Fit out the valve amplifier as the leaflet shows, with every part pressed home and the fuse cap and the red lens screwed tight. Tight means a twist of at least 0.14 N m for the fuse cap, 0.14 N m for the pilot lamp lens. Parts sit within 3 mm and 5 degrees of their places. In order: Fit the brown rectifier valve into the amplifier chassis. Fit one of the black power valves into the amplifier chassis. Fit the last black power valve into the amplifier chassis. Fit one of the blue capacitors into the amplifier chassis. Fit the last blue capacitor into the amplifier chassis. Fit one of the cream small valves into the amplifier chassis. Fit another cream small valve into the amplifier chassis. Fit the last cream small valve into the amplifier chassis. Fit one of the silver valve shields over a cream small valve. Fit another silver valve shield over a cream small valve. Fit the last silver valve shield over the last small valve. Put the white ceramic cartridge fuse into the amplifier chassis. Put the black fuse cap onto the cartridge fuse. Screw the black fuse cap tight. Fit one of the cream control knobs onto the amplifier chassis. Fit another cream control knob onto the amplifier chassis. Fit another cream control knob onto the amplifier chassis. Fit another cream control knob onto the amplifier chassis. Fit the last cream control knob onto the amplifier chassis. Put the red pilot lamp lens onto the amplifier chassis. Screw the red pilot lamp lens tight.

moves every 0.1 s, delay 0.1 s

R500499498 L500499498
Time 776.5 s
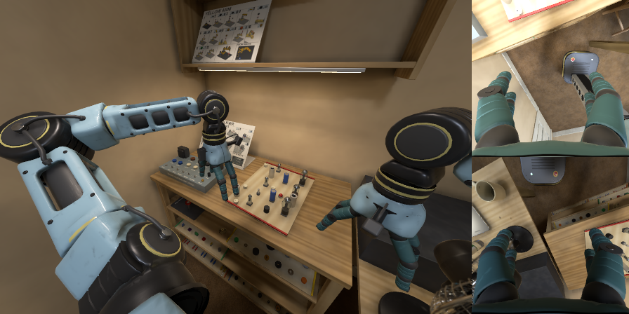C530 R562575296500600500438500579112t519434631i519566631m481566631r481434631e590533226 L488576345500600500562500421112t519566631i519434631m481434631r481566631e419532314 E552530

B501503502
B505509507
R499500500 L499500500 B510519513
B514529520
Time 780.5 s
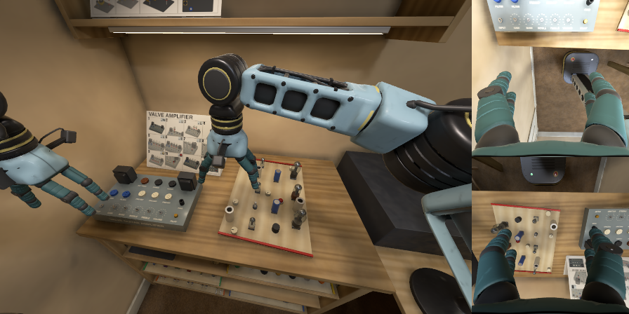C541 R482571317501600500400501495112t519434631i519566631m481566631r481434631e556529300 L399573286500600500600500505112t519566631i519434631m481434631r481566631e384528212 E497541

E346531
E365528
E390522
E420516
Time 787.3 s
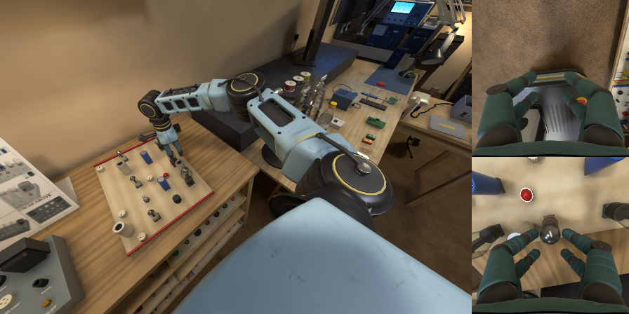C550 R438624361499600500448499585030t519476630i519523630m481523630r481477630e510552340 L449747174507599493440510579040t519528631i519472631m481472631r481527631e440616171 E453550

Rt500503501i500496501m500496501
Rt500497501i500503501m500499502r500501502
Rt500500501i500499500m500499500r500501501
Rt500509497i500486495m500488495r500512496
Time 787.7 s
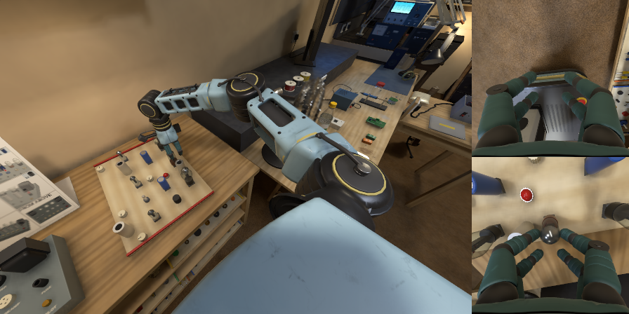C550 R438624361499600500448499585029t519477631i519522631m481518631r481481631e510552340 L449747174507599493440510579040t519528631i519472631m481472631r481527631e440616171 E453550

Rt500518493i500474489m500477489r500523489
Rt500522491i500468485m500471485r500528485
Ri500469485m500480489r500520489
R501500499i500468484m500484491
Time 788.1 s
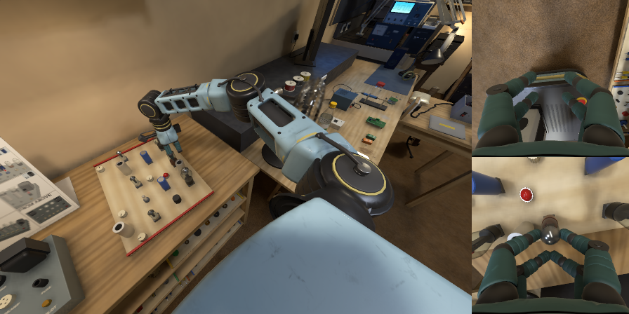C550 R438624361499600500448499585023t519480630i519520631m481505626r481494626e510552340 L449747174507599493440510579040t519528631i519472631m481472631r481527631e441616171 E453550

Rt500520492r500516491
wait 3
R501486500
R501471500
R501451500e503477500
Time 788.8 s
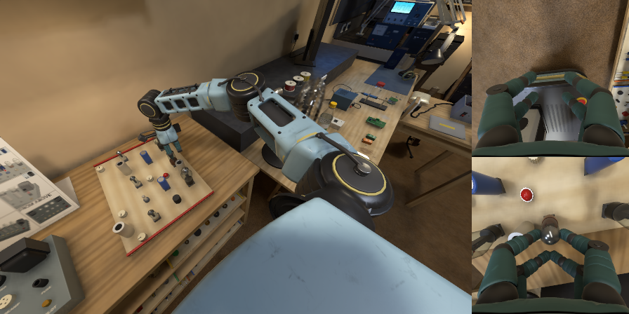C550 R438621361499600500448499585023t519480630i519520631m481505626r481494626e511551340 L449747174507599493440510579040t519528631i519472631m481472631r481527631e441616171 E453550

R501438499e503470498
R501431499
R501431499
R501439499
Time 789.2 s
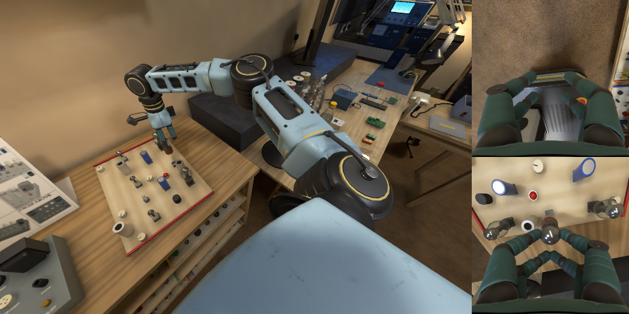C550 R438600361499600501448499585023t519480630i519520631m481505626r481494626e513541340 L449747174507599493440510579040t519528631i519472631m481472631r481527631e440616171 E453550

R501449499
R501467499
hold
hold
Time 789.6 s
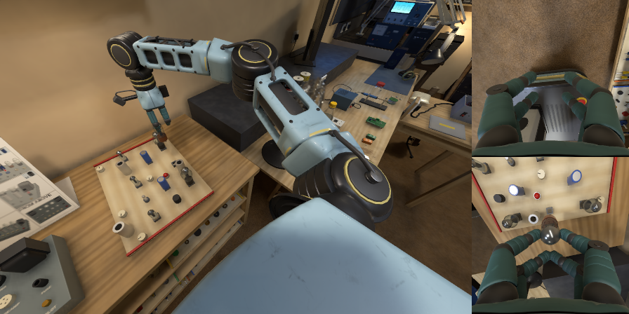C550 R438587361499600500448499585023t519480630i519520631m481505626r481494626e512536339 L449747174507599493440510579040t519528631i519472631m481472631r481527631e440616171 E453550

hold
hold
B500501503
R501499499 B500503513
B500506528
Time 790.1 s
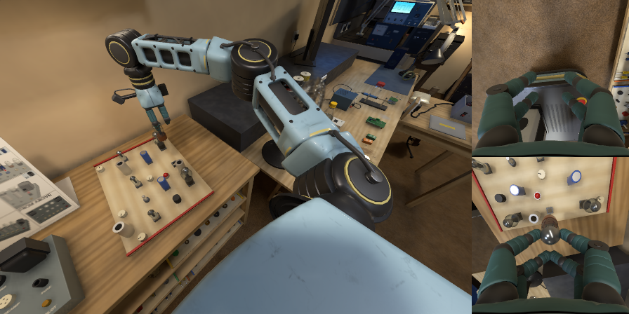C550 R438587361499600500448499585023t519480630i519520631m481505626r481494626e511536338 L449747173507599493440510579040t519528631i519472631m481472631r481527631e440616170 E453550

B499509543
B499512555
B499514564
B499516571
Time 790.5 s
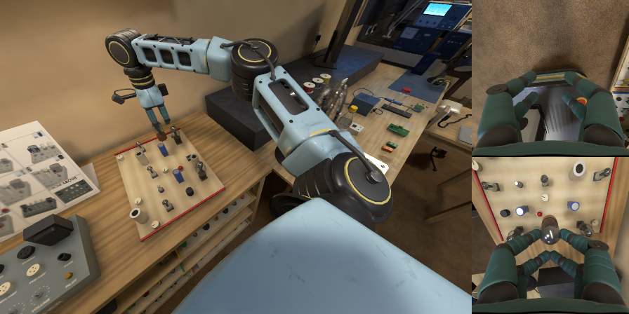C550 R438587361499600500448499585023t519480630i519520631m481505626r481494626e508536338 L449747173507599493440510579040t519528631i519472631m481472631r481527631e441616168 E453550

B499517575
B499516575
B499515572
B499514565
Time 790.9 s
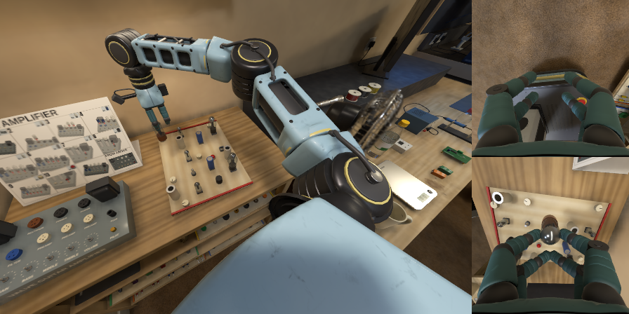C550 R438587361500600500448499585023t519480630i519520631m481505626r481494626e509536338 L449747174507599493440510579040t519528631i519472631m481472631r481527631e442616168 E453550

B499513556
B499510544
B500507531
B500503516
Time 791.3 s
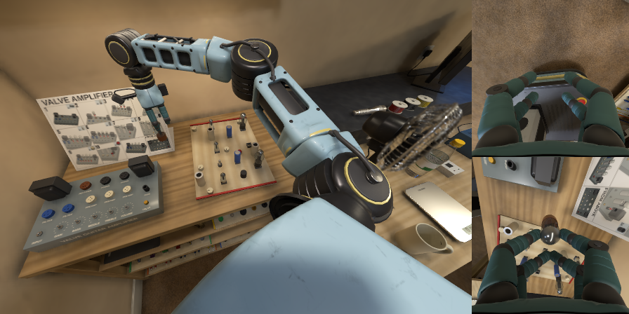C550 R438587361500600501448499585023t519480630i519520631m481505626r481494626e511536339 L449747174507600493440510579040t519528631i519472631m481472631r481527631e441616170 E453550

B501501509
B503501515
B506503530
B509505546
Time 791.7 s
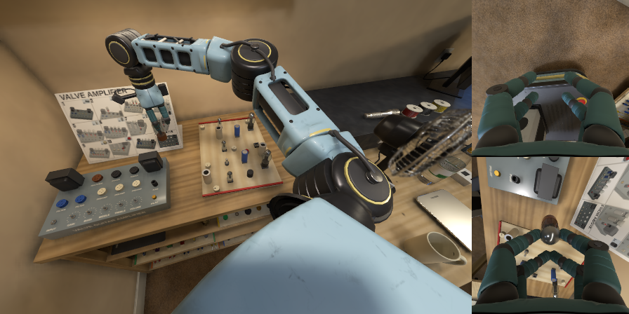C550 R438587361499600500448499585023t519480630i519520631m481505626r481494626e509536338 L448746173507600493440510579040t519528631i519472631m481472631r481527631e440616169 E453550

B511506558
B513507566
B514508572
B515508575
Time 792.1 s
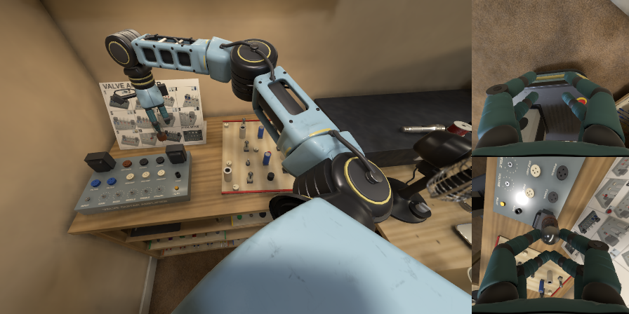C550 R438587361499600500448499585023t519480630i519520631m481505626r481494626e508536339 L449747174507599493440510579040t519528631i519472631m481472631r481527631e441616169 E453550

B514508574
Ri500467483 B513507569
B512506562
B510505551
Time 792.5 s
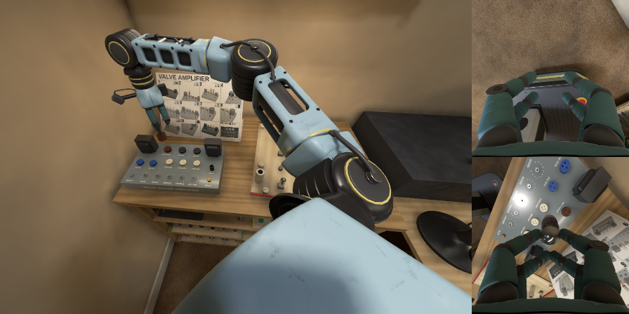C550 R438587361500600500448500585023t519480630i519519631m481505626r481494626e509536339 L449747174507599493440510579040t519528631i519472631m481472631r481527631e441616169 E453550

B508504538
B505502523
hold
hold
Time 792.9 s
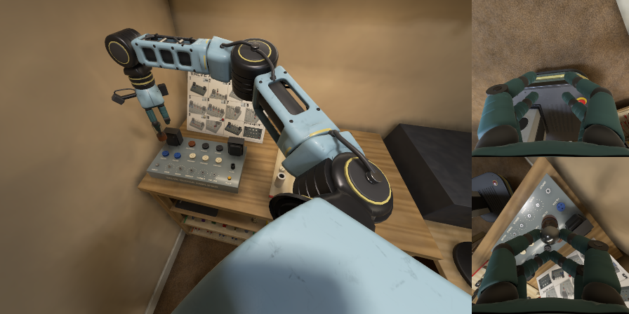C550 R438587361500600501448499585023t519480630i519519631m481505626r481494626e513536339 L449747174507599493440510579040t519528631i519472631m481472631r481527631e441616171 E453550

hold
hold
hold
R504499505500496500500
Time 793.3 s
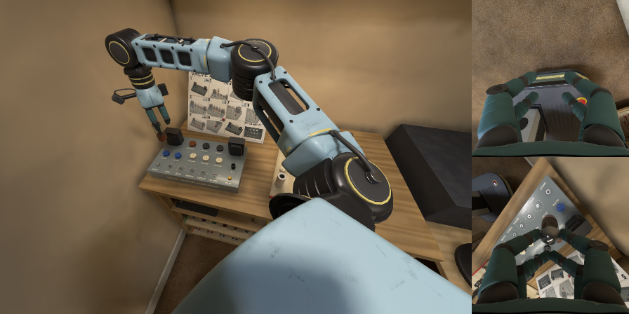C550 R438587361499600500448499585023t519480630i519519631m481505626r481494626e512536339 L449747174507599493440510579040t519528631i519472631m481472631r481527631e440616171 E453550

R510499512500490500500
R521500525500480500500
R529503536500471500500
R533508542500466500500
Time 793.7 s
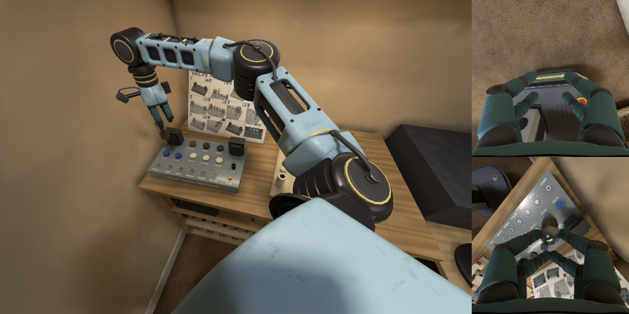C550 R442587366499600500437500577023t519480630i519519631m481505626r481494626e515537340 L449747174507599493440510579040t519528631i519472631m481472631r481527631e440616171 E453550

R534514543500465499500
R530520538500470499500
R524526530501475499500
R516530519501483500500e506511504
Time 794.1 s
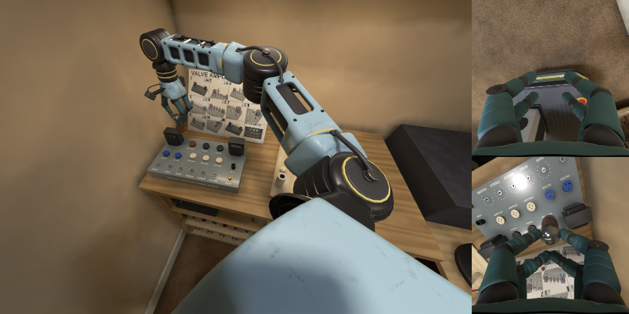C550 R452592379500600499413500549023t519480630i519519631m481505626r481494626e519542343 L449747174507599493440510579040t519528631i519472631m481472631r481527631e440616170 E453550

R510532511501490500500
R505528504
R502522501
R501513499
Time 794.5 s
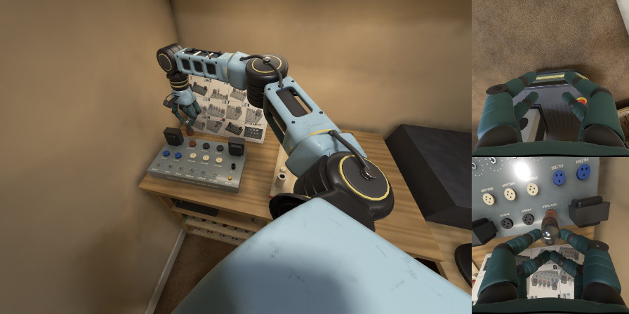C550 R455602384500600500408500538023t519480630i519519631m481505626r481494626e520545343 L449747174507599493440510579040t519528631i519472631m481472631r481527631e440616170 E453550

hold
hold
hold
hold
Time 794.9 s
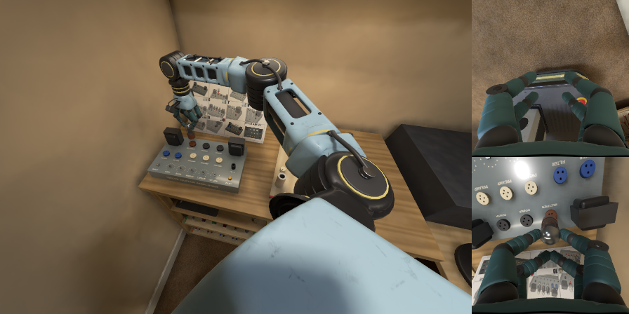C550 R455605384500600500408500538023t519480630i519519631m481505626r481494626e521546344 L449747174507599493440510579040t519528631i519472631m481472631r481527631e440616170 E453550

R500504499500500501500
R499509499
R499513498500500502500
R499513498
R500510498
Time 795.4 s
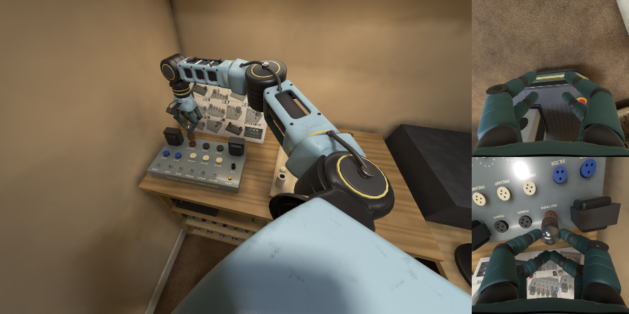C550 R454608383499600500408499538023t519480630i519519631m481505626r481494626e521548344 L449747174507599493440510579040t519528631i519472631m481472631r481527631e440616170 E453550

R500505498500500501500
hold
hold
R501499499t500519493i500467482
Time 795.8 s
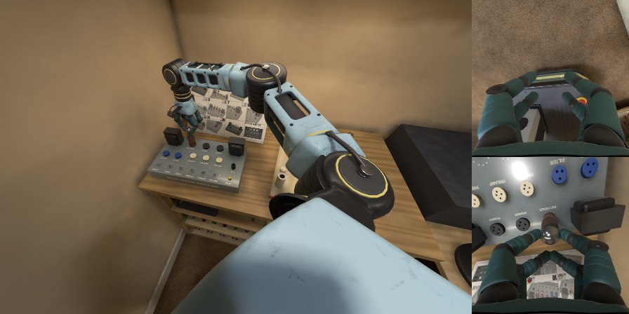C550 R454610383498600500408498538023t519480630i519519631m481505626r481494626e521548344 L449747174507599493440510579040t519528631i519472631m481472631r481527631e440616170 E453550

hold
hold
R500500499
R500501499
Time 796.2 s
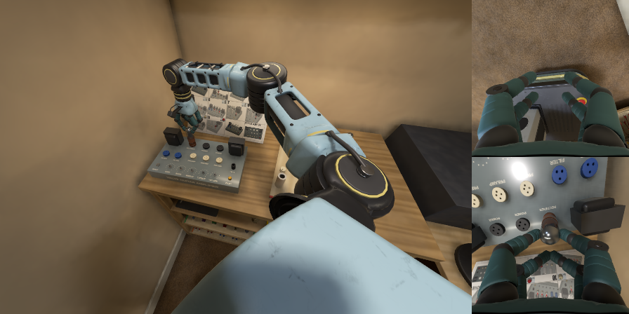C550 R454610383498600500408498538023t519480630i519519630m481505626r481494626e521548344 L449747174507599493440510579040t519528631i519472631m481472631r481527631e440616170 E453550

R500502499
R501503499
R501504499
R501505499
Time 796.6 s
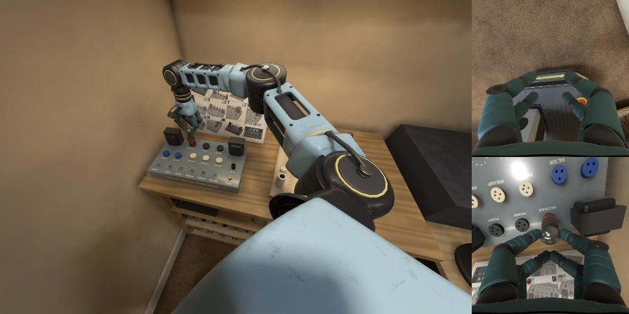C550 R454611383498600500408498538023t519480630i519519630m481505626r481494626e521549344 L449747174507599493440510579040t519528631i519472631m481472631r481527631e440616170 E453550

R501506499
R501506499
hold
hold
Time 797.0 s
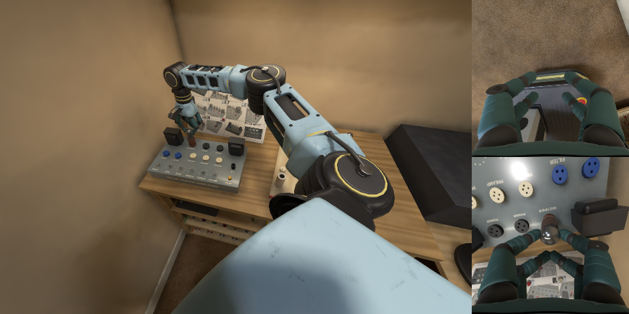C550 R454612383497600500408498538023t519480630i519519630m481505626r481494626e521549344 L449747174507600493440510579040t519528631i519472631m481472631r481527631e440616171 E453550

hold
hold
R501505500t500523491i500463479m500480488r500520488
R501507500t500527488i500459473m500476483r500525483
R501510500m500475483
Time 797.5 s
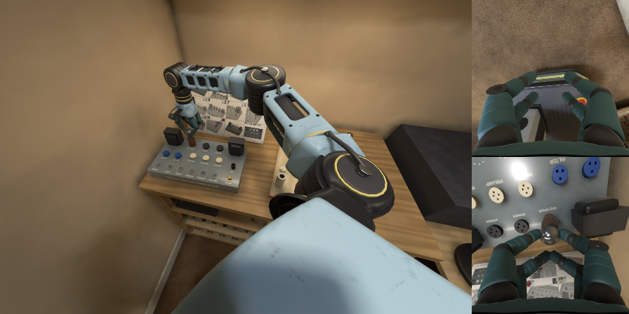C550 R454612383497600500408498538022t519480630i519519630m481505626r481494626e521550344 L449747174507600493440510579040t519528631i519472631m481472631r481527631e440616171 E453550

R501512500
R501513501
R501514501t500528486i500461476m500476483
hold
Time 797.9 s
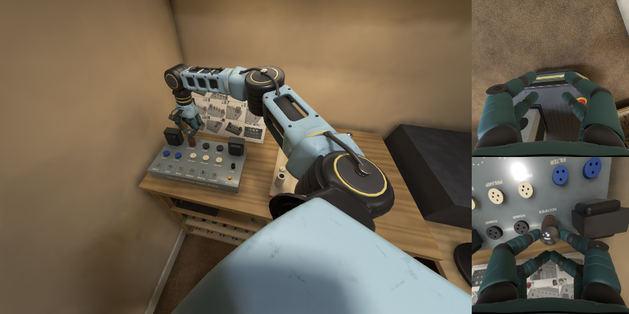C550 R454614384497600500408497538022t519480630i519519630m481504626r481495626e520551345 L448747174507600493440510579040t519528631i519472631m481472631r481527631e440616172 E453550

R501511501
Ri500459475m500475482r500525482
Rt500528486i500458473m500474481r500526481
Ri500457473r500527481
Rm500473480r500527480
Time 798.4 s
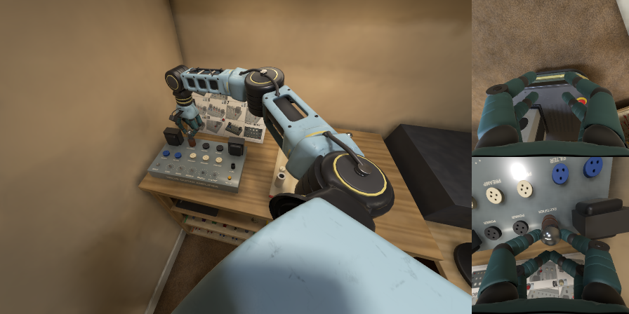C550 R454614384497600499408497538022t518481629i519520630m481504626r481494626e520551345 L448747174507600493440510579040t519528631i519472631m481472631r481527631e440616172 E453550

R500509500t500515495i500476490m500485492r500515492
R500506500t501500500i500501500m500501500r500499500
R500503500t500498500i500502500m500502500r500498500
R500501500t500496500i500504500m500504500r500496500
R501496500t500493501i500506500m500513502r500488502
Rt500492501m500516503r500485503
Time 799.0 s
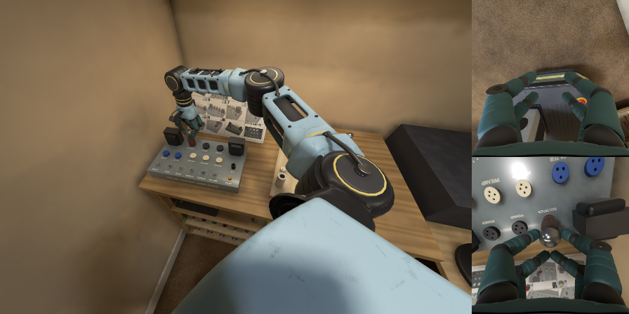C550 R454615383498600500408498538031t519476630i519524630m481509627r481490627e521551344 L449746173507599493440510579040t519528631i519472631m481472631r481527631e440616170 E453550

Ri500503501m500515504r500486504
Rt500499501m500511503r500490503
Rm500507502r500494502
Rr500496501
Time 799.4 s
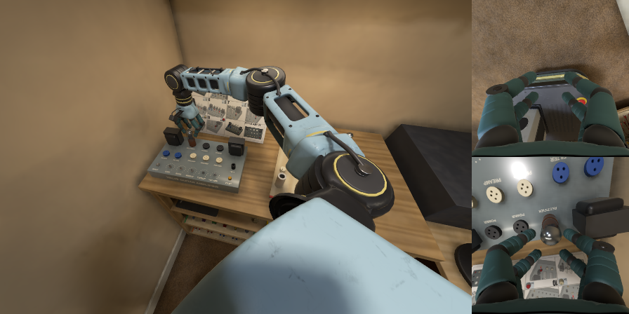C550 R454614383498600500408498538039t519472631i519527631m481524631r481476631e521550344 L449747174507599493440510579040t519528631i519472631m481472631r481527631e440616170 E453550

R500497499t499500500i500501500m500503500r500496500
R500487499t500499500
R502477499m500502500r500498500e499488500
R508474499500502500500
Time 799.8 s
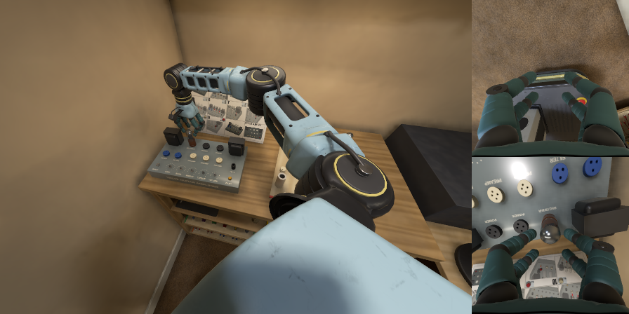C550 R454611383498600500408498538040t519472631i519528631m481527631r481472631e521549344 L449747174507599493440510579040t519528631i519472631m481472631r481527631e440616170 E453550

R517477499500504500500
R533482499499508500500
R549485499499512500500
R566487498499516500500
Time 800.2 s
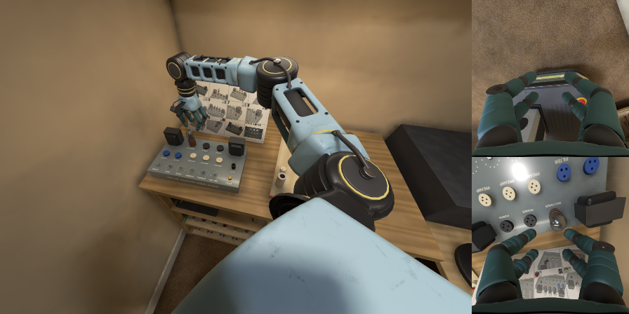C550 R463604383498600500411498545040t519472631i519528631m481528631r481472631e531545346 L449747174507599493440510579040t519528631i519472631m481472631r481527631e440616170 E453550

R578489498499518499500
R585490497499520499500
R588492497499521499500
R588494497499521499500
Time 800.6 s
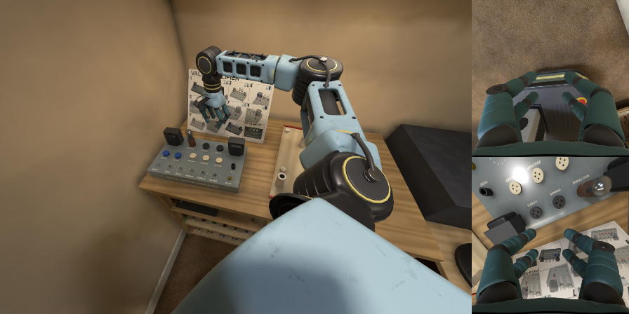C550 R489601383497600501422498563040t519472631i519528631m481528631r481472631e557546344 L449746174507600493440510579040t519528631i519472631m481472631r481527631e440616170 E453550

R588495497499521499500
R588496497498521499500
R588496497498521499500
R588497497499522499500
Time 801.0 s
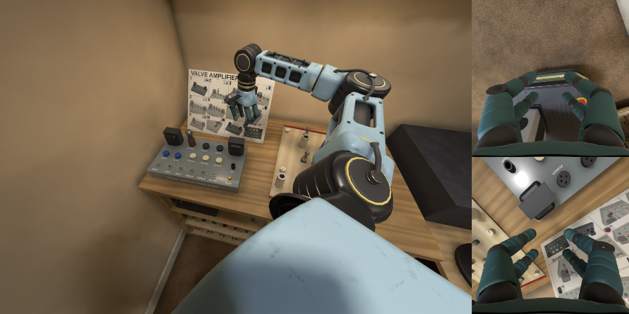C550 R517599382497600501439498579040t519472631i519528631m481528631r481472631e578552334 L448746174507600493440510579040t519528631i519472631m481472631r481527631e440616170 E453550

R588498497499522498500e542522462
R588498497499522498500e537523462
R588498497499521498500e531522463
R588499497499521498500e526519464
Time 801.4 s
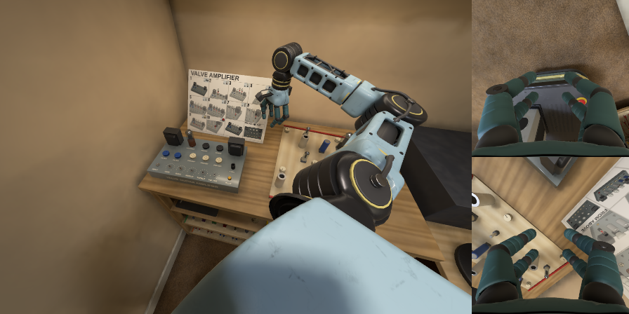C550 R546598382498600500460499592040t519472631i519528631m481528631r481472631e592559322 L448746174507600493440510579040t519528631i519472631m481472631r481527631e440616171 E453550

R588499497499521498500e523509466
R588500497499521498500e520499469
R589500497499521498500e517494472
R589500497500522498500e513495478
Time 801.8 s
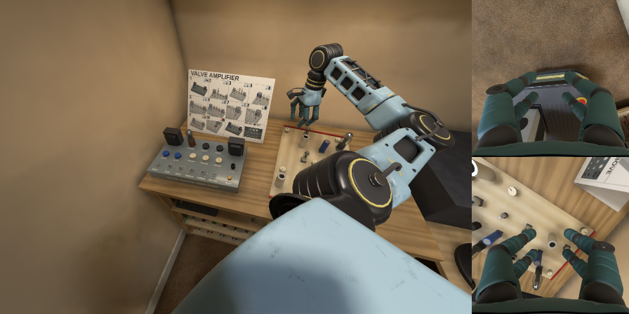C550 R574599382498600500483500599040t519472631i519528631m481528631r481472631e599561311 L448747174507600493440510579040t519528631i519472631m481472631r481527631e440616171 E453550

R589500497500522498500e509498482
R588501497500521498500
R587502497500521498500
R583504497500520498500
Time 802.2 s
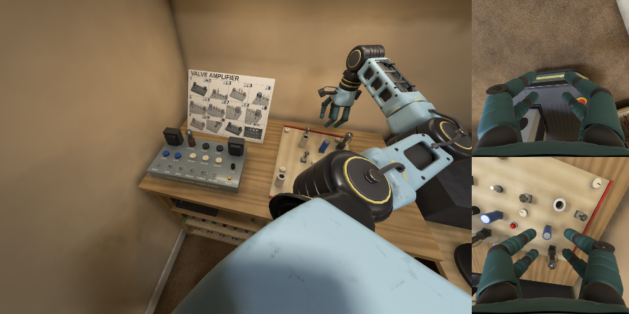C550 R603599381498600500507501600040t519472631i519528631m481528631r481472631e601560307 L448747174507600493440510579040t519528631i519472631m481472631r481527631e440616171 E453550

R576504497500518498500
R565505497500515498500
R553505497500513498500
R539507498500510498500
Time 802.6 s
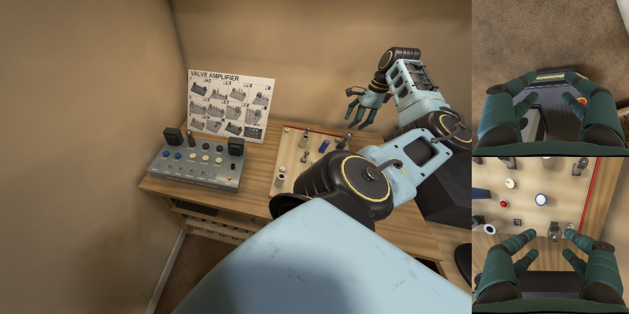C550 R626601381498600499526501597040t519472631i519528631m481528631r481472631e599557310 L448747174507600493440510579040t519528631i519472631m481472631r481527631e439616171 E453550

R527508499501507498500
R515516499
R507523499
R502525499
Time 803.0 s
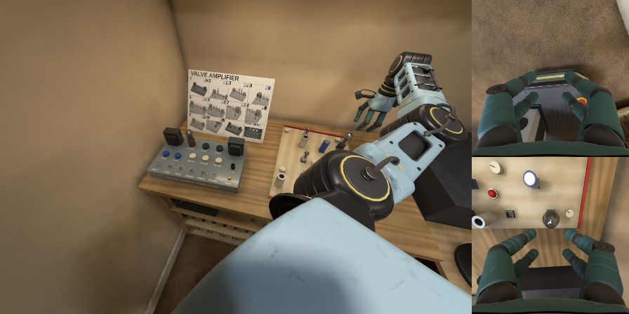C550 R633606380499600500531500595040t519472631i519528631m481528631r481472631e598557313 L448747174507600493440510579040t519528631i519472631m481472631r481527631e440616171 E453550

R500520499
R499511499
R499505499
hold
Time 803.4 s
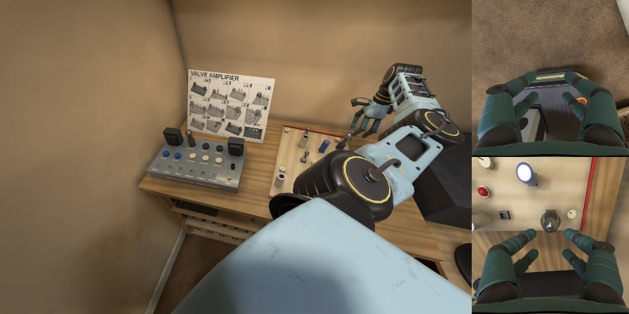C550 R633611380500600500531500595040t519472631i519528631m481528631r481472631e598559312 L448747174507600493440510579040t519528631i519472631m481472631r481527631e439616171 E453550

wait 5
R498498499
hold
hold
hold
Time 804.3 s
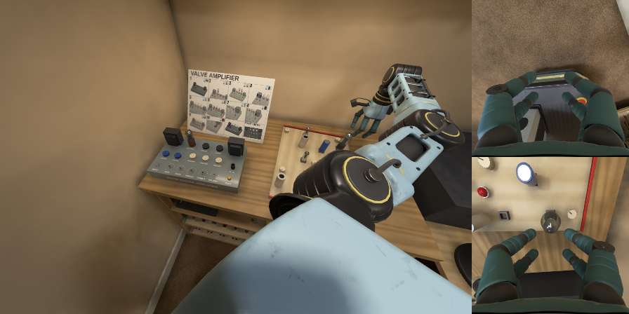C550 R633611380500600500531500595040t519472631i519528631m481528631r481472631e598559312 L448747174507600493440510579040t519528631i519472631m481472631r481527631e439616171 E453550

R498505500
R498511501
R498517500
R499519500
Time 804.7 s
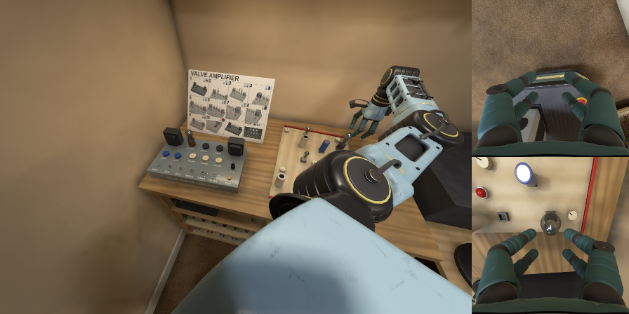C550 R632614381500600500531500595040t519472631i519528631m481528631r481472631e598560312 L448747174507600493440510579040t519528631i519472631m481472631r481527631e440616171 E453550

R499517499
R499513499500500500500
R499508499
hold
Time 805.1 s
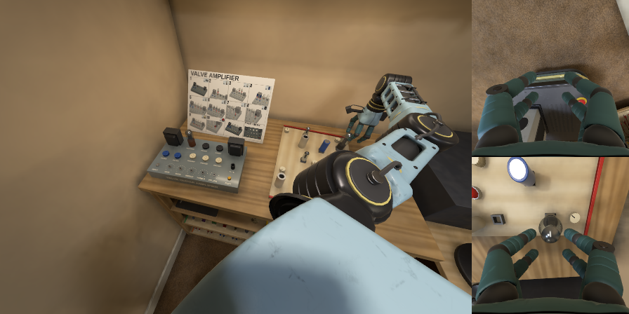C550 R632620381500600500531500595040t519472631i519528631m481528631r481472631e598561312 L448747174507600493440510579040t519528631i519472631m481472631r481527631e439616171 E453550

hold
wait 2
Rt500512500i500489500m500489500r500511500
Rt500505499i500493499m500493499r500507499
Rt500504500i500496500m500497500r500504500
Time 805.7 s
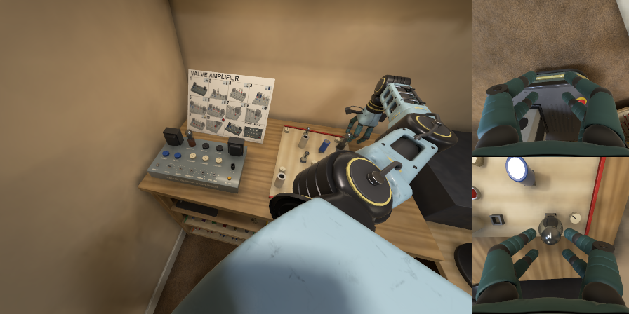C550 R632620381500600500531500595031t519477631i519524631m481524631r481476631e597562312 L448747174507600493440510579040t519528631i519472631m481472631r481527631e439616171 E453550

Rt500503500m500496500r500505500
Rt500499500
Rt500499500
Rt500503499i500496499r500503499
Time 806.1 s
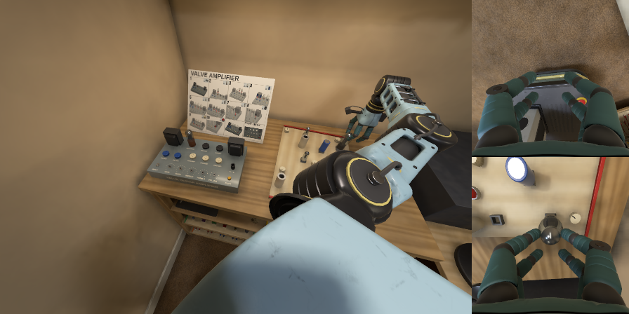C550 R632620381500600500531500595028t519478631i519523631m481519631r481482631e597562312 L448747174507600493440510579040t519528631i519472631m481472631r481527631e440616171 E453550

Rt500511497i500485495m500488495r500512495
Rt500518494i500475490m500478490r500522490
Rt500519492i500471487m500475487r500525487
Rm500483491r500517491
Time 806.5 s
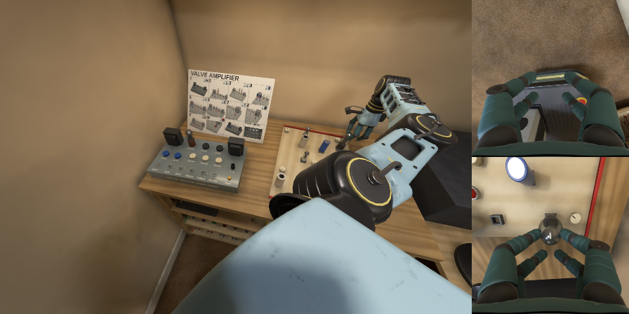C550 R632620381500600500531500595023t519481630i519521630m481507626r481494626e597562312 L448747174507600493440510579040t519528631i519472631m481472631r481527631e439616171 E453550

Rt500519493i500471487m500486493r500514493
hold
hold
hold
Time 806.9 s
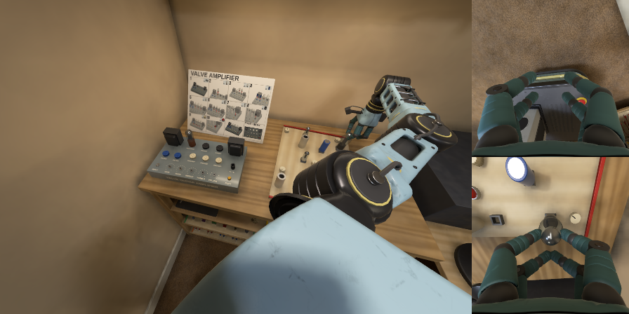C550 R632620381500600500531500595023t519482630i519521631m481506626r481495626e597562312 L448747174507600493440510579040t519528631i519472631m481472631r481527631e439616171 E453550

hold
R500487499
R499475499
R494463499500498500500
R486458499500496500500
